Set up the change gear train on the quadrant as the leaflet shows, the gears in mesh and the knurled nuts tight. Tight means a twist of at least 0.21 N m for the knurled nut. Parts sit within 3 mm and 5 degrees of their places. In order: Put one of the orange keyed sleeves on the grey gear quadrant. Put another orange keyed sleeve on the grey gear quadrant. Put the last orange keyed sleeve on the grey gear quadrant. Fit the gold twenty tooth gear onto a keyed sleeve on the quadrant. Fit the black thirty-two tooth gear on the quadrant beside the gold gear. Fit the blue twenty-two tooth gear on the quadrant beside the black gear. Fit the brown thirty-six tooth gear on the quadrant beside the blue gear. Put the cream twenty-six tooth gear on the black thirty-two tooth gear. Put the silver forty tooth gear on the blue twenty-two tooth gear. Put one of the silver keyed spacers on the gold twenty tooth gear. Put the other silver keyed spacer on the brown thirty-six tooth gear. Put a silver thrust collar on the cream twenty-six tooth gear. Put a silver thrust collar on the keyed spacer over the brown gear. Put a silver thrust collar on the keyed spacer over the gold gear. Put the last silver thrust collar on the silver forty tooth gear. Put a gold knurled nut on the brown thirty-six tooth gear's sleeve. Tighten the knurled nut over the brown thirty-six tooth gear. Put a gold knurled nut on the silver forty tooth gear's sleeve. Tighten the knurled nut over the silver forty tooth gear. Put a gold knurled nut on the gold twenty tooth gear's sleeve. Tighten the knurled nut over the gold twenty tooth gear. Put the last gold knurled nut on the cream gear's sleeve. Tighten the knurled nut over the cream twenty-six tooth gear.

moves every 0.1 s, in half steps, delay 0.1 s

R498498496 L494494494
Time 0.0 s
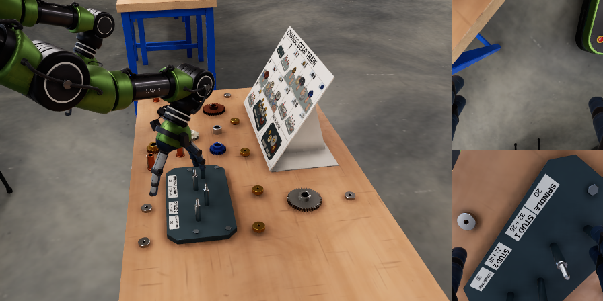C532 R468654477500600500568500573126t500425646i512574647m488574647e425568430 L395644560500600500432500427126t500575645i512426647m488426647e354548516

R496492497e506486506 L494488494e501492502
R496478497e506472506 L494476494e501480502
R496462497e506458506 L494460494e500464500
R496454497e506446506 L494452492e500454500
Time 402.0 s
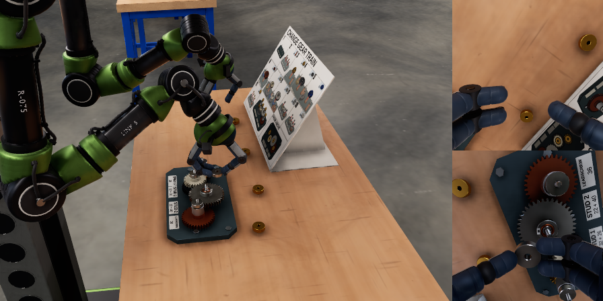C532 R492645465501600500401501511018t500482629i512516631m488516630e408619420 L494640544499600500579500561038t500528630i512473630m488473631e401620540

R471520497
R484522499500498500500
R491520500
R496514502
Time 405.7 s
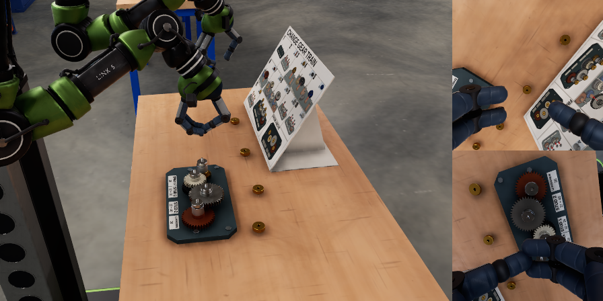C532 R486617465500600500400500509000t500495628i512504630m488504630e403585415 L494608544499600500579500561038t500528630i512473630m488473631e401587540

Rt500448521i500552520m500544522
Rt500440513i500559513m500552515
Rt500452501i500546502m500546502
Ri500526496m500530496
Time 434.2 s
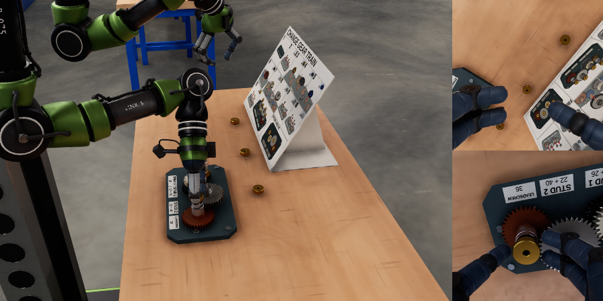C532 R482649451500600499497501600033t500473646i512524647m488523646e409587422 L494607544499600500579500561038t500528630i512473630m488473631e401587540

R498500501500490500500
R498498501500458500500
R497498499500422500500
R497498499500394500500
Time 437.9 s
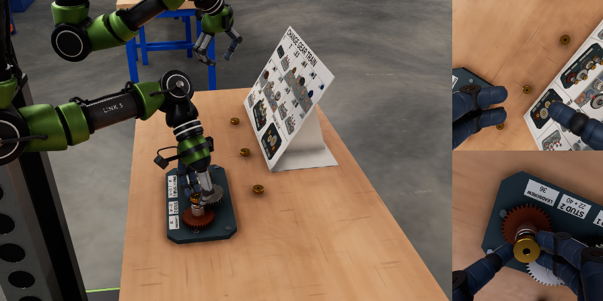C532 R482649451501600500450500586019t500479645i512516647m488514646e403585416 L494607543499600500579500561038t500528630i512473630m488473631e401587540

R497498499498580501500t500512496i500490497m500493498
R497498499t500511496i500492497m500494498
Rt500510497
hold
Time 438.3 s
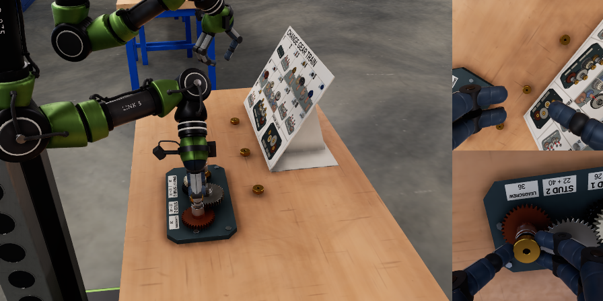C532 R482649451500600500494500600019t500479645i512516647m488514646e409587421 L494608544499600500579500561038t500528630i512473630m488473631e401587540

hold
Ri500491497
Ri500492497
Rt500504499i500497499m500498499
Rt500499500i500501500m500501500
Rt500498500i500502500m500502500
Rt500497500i500503500m500503500
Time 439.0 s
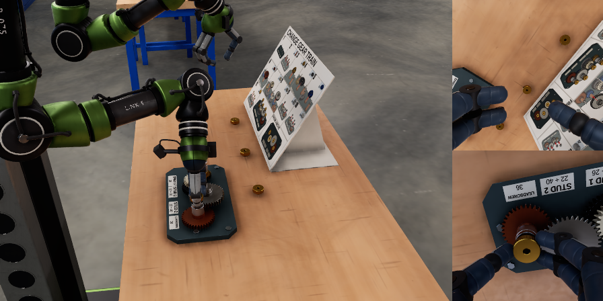C532 R482649451500600499496501600021t500478645i512517647m488515646e409587422 L494607544499600500579500561038t500528630i512473630m488473631e401587540

Rt500496500i500504500m500504500
Rt500496500i500506500m500509500
Rt500498500m500507500
Rt500501500
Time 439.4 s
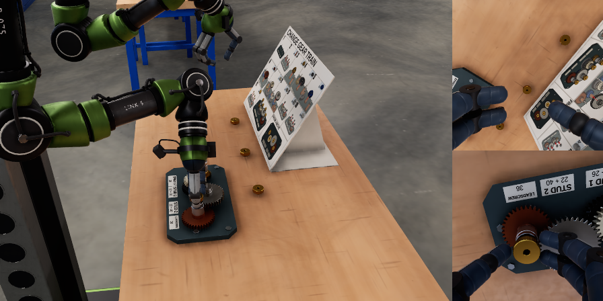C532 R482649451500600499496501600031t500474645i512522647m488521646e409587422 L494607544499600500579500561038t500528630i512473630m488473631e401587540

Rt500501500i500502500
R497498499500498500500
R497500499500470500500
R497500499500432500500
R497500499500402500500
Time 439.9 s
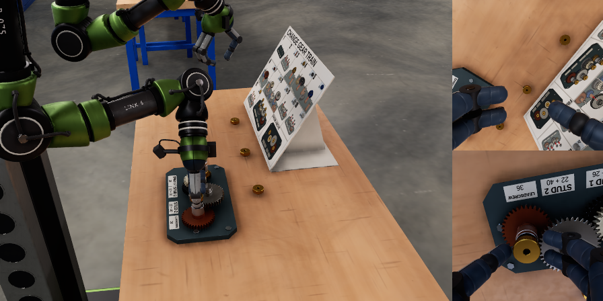C532 R482649451500600499493501600033t500474645i512524647m488524646e409587421 L494608544499600500579500561038t500528630i512473630m488473631e401587540

R497498499502384499500
R497498499501378497500
R497498499501376497500
R498498501501374497500
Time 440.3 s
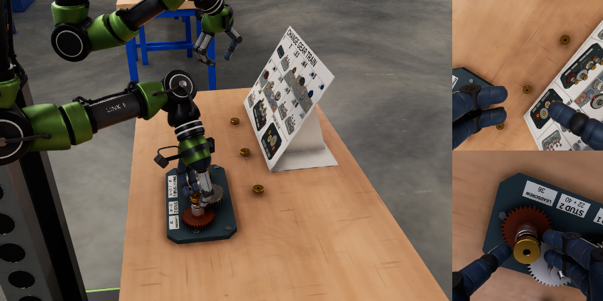C532 R482649451499600500440500580033t500474645i512524647m488524646e402585415 L494607544499600500579500561038t500528630i512473630m488473631e401587540

R498498501501376497500
R497498499501378497500
R497498499501384497500
R501496497503406496500
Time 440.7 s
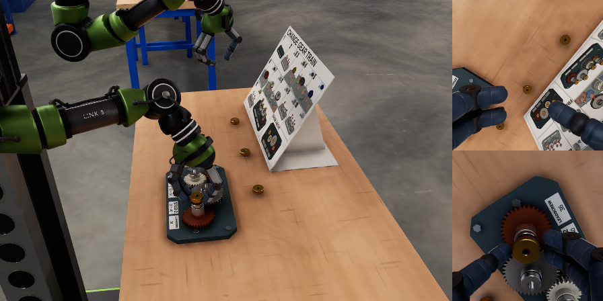C532 R481649451499600500403499525033t500474645i512524647m488524646e392581412 L494607543499600500579500561038t500528630i512473630m488473631e401587540

R502496499502440495500
R502496499
hold
hold
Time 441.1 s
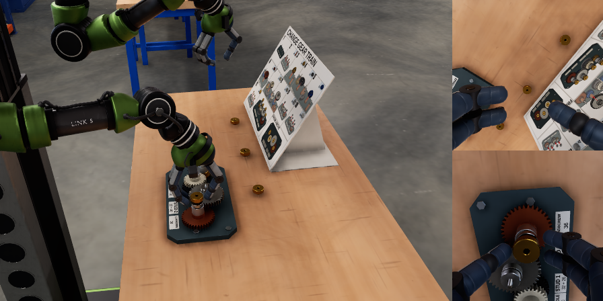C532 R481649451500600500401500484033t500474645i512525647m488524646e386580414 L494607544500600500579500561038t500528630i512473630m488473631e401587540

hold
hold
Rt500505500i500495500m500496500
hold
Ri500495500m500496500
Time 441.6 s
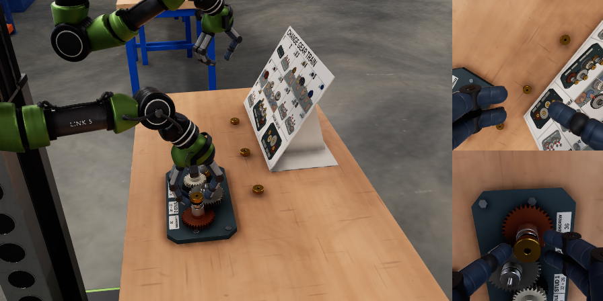C532 R482649451501600500402501483032t500475645i512524647m488524646e386580414 L494607544500600500579500561038t500528630i512473630m488473631e401587540

Ri500495500m500496500
Rt500499500i500495500m500496500
Rt500499500i500495500m500496500
Ri500500499m500496500
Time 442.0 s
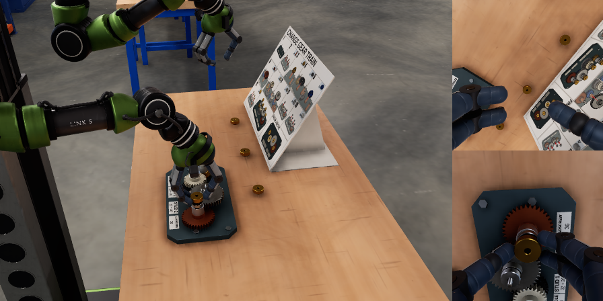C532 R482649451501600500402501483023t500478646i512518647m488519646e386580414 L494607544499600500579500561038t500528630i512473630m488473631e401587540

Rm500496500
R500500500500518500500i500501500m500495500
R501500502500548500500t500504499i500496499m500498499
R501500502500576500500t500508498i500493499m500496498
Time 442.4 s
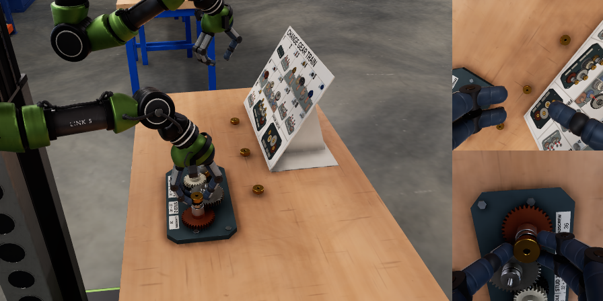C532 R481649451500600500401500487023t500477646i512518647m488516647e386580414 L494607544500600500579500561038t500528630i512473630m488473631e401587540

R501500502500594500500t500507498m500497498
R500500500500602500500t500507498m500496499
R500498500499604498500t500508497i500494498m500496498
R499498498499604498500m500495498
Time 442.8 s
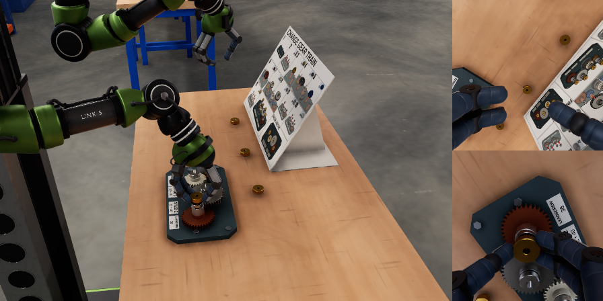C532 R482649451500600500406499535020t500479645i512516647m488515646e392581411 L494607544499600500579500561038t500528630i512473630m488473631e401587540

R498498501499604498500t500508497
R498498501499604498500
R497498499498606501500
R497498499498606501500t500509498i500493498
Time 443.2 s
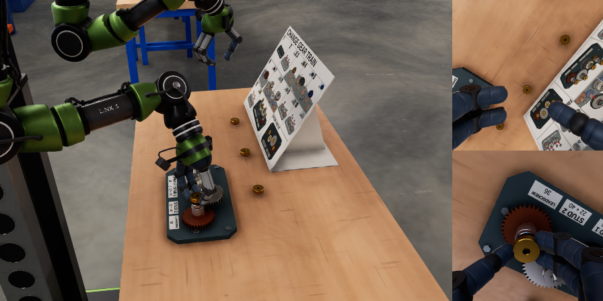C532 R482649451501600500440500580019t500479645i512516646m488514646e400584414 L494608544499600500579500561038t500528630i512473630m488473631e401587540

R497498499498604501500t500508498i500494498m500496499
R496498500498586501500
R496498500498556501500
hold
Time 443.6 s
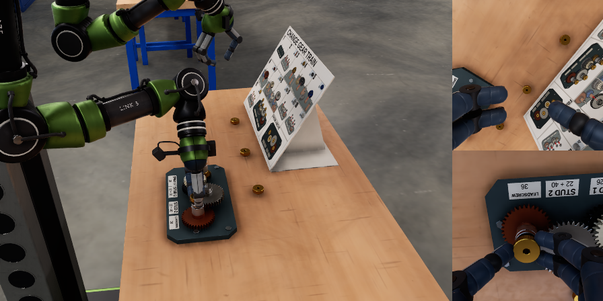C532 R482649451501600500489500599019t500479645i512516646m488515646e407586420 L494608544499600500579500561038t500528630i512473630m488473631e401587540

Rt500510497i500493497m500495498
Rt500511496i500492497m500494498
Rt500512496i500491497m500493498
hold
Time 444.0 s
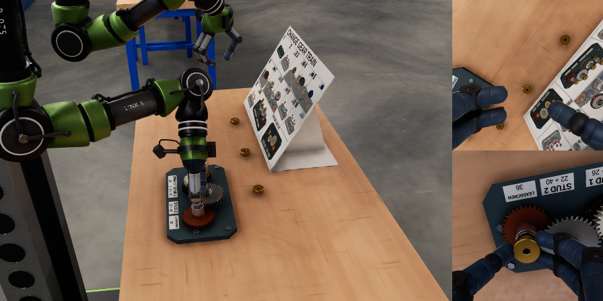C532 R482649451500600499497501600019t500479645i512516646m488514646e409587421 L494607543499600500579500561038t500528630i512473630m488473631e401587540

R496498500t500506499i500495499m500496499
Rt500499500i500499500m500501500
Rt500498500i500501500m500502500
Rt500497500i500503500m500503500
Rt500497500i500504500m500504500
Rt500497500i500504500m500504500
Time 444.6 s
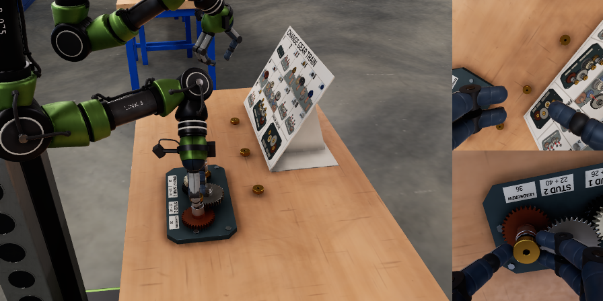C532 R482649451500600499497501600024t500476645i512518647m488517646e409587421 L494607544499600500579500561038t500528630i512473630m488473631e401587540

Rt500499500
Rt500501500i500504500m500505500
Rt500501500i500504500
hold
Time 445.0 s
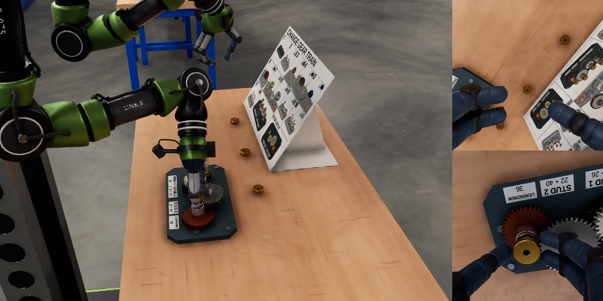C532 R482649451500600499496501600030t500475645i512522647m488522646e409587421 L494607544499600500579500561038t500528630i512473630m488473631e401587540

R497500499500480500500m500502500
R497500499500444500500t500499500
R497500499500410500500
R497498499500388500500
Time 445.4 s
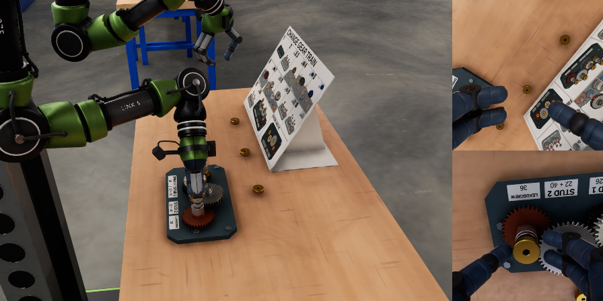C532 R482649451500600499481500598032t500475645i512524647m488524646e408586421 L494608544499600500579500561038t500528630i512473630m488473631e401587540

R497498499502378499500
R497498499501376497500
R498498501501376497500
R498498501501376497500
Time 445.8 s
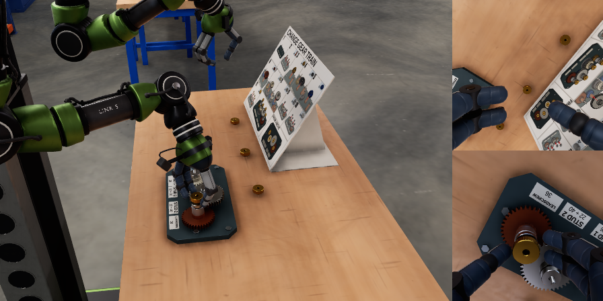C532 R482649451499600500425499566033t500474645i512524647m488524646e400584414 L494607544499600500579500561038t500528630i512473630m488473631e401587540

R500500500501378497500
R500498500501382497500
R502498499503396496500
R502496499503430496500
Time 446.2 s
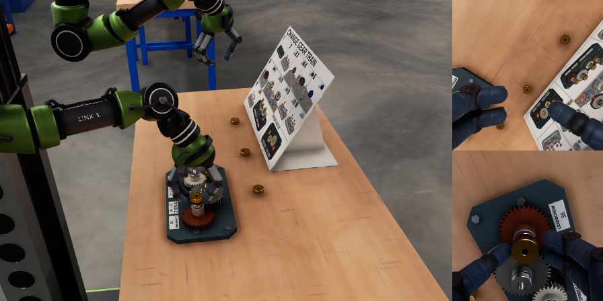C532 R481649451498600499400498506033t500474645i512524647m488524646e390581412 L494607543499600500579500561038t500528630i512473630m488473631e401587540

hold
R502498499
R500500500501494497500
hold
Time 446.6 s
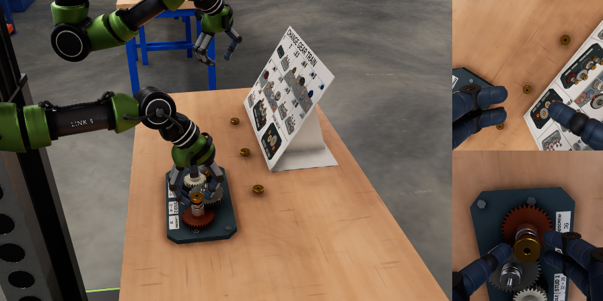C532 R482649451500600500401500483033t500474645i512524647m488524646e386580414 L494607544500600500579500561038t500528630i512473630m488473631e401587540

hold
R498500501500500500500
Rt500505500i500495500m500496500
hold
Rt500505500i500495500m500496500
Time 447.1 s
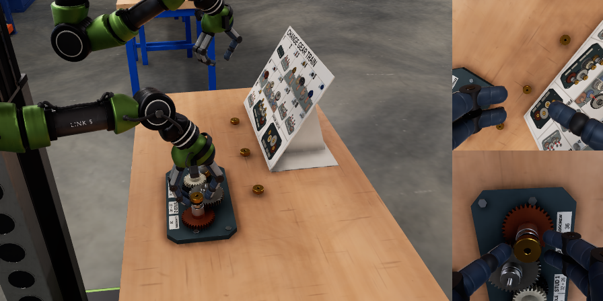C532 R482649451501600500402501482032t500475645i512524647m488524646e386580414 L494607543500600500579500561038t500528630i512473630m488473631e401587540

Rt500505500i500495500m500496500
Rt500499500i500495500m500496500
Rt500499500i500499500m500496500
R497498499500510500500m500496500
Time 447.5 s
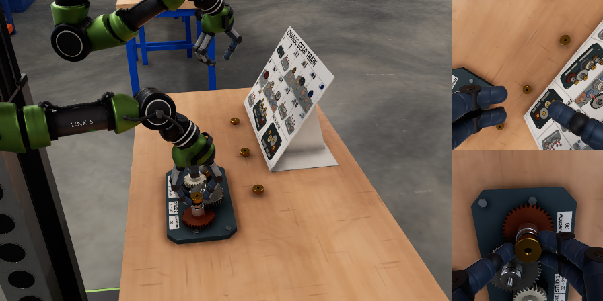C532 R482649451500600500402500483023t500479646i512519647m488519646e386580414 L494607544499600500579500561038t500528630i512473630m488473631e401587540

R499498498500538500500m500496500
R499498498500568500500m500495500
R500498500500590500500m500498500
R500498500499600498500t500505499i500496499m500498499
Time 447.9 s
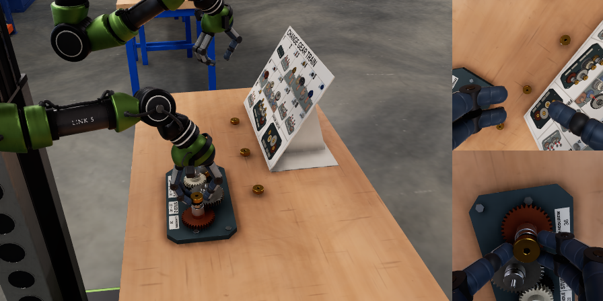C532 R481649451500600500400500498022t500477646i512518647m488515647e387580413 L494607544500600500579500561038t500528630i512473630m488473631e401587540

R502500499499604498500t500509497i500494498m500496498
R502500499499604498500t500508497m500497498
R500500500499606498500m500496499
R498498501497606499500t500508498i500495498m500494498
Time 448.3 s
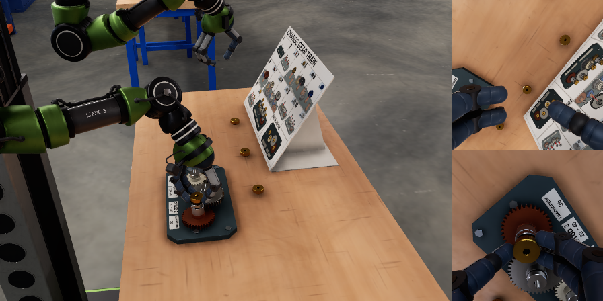C532 R482649451500600500414500550020t500479645i512517646m488515646e395583412 L494607544499600500579500561038t500528630i512473630m488473631e401587540

R498498501497604499500i500494498
R498498501498604501500
R497498499498604501500t500509497
R497498499498596501500
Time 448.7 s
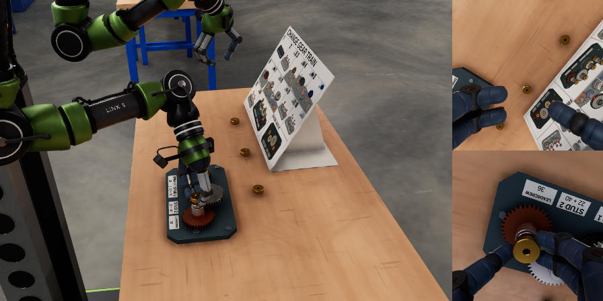C532 R482649451501600500455500589020t500479645i512516646m488514646e404585417 L494607544499600500579500561038t500528630i512473630m488473631e401587540

R497498499498566501500
hold
R496498500500514500500m500494498
Rt500510497i500493498m500493498
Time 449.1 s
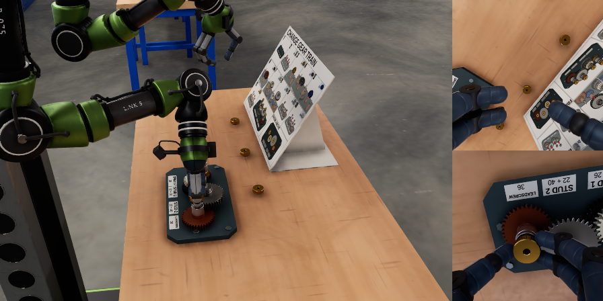C532 R482649451500600499494501600019t500479645i512516646m488515646e409587421 L494608544499600500579500561038t500528630i512473630m488473631e401587540

Rt500512496i500492497m500492497
Ri500491497m500491496
Rt500508497i500494498m500494498
Rt500502500i500499500m500499500
Rt500499500i500501500m500501500
Rt500498500i500503500m500503500
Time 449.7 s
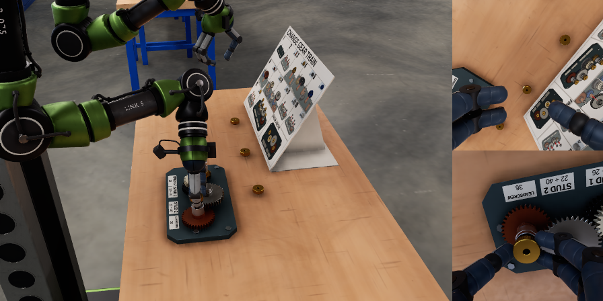C532 R482649451500600499497501600020t500478645i512516646m488515646e409587421 L494607544499600500579500561038t500528630i512473630m488473631e401587540

Rt500497500i500504500m500504500
Rt500496500i500505500m500505500
hold
Rt500499500i500504500m500506500
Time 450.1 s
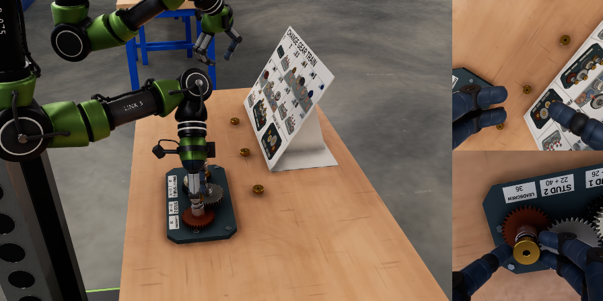C532 R482649451500600499497501600028t500474645i512521646m488519646e409587421 L494607544500600500579500561038t500528630i512473630m488473631e401587540

Rt500501500
hold
R498498501500488500500
R498500501500454500500
